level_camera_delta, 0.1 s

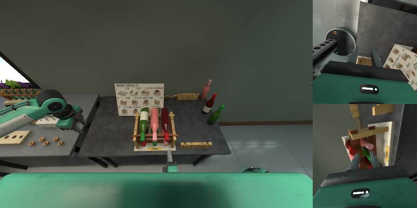R 75 660 173, -4 32 95, 1 95 -32, 34. L -398 505 269, 0 100 0, -2 0 100, 38. Base. Head 0 49. Camera 826, 0 76 65, 100 0 0

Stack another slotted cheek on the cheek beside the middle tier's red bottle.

R530512494480501500500 L500500500500500500500 B500500500 E501501
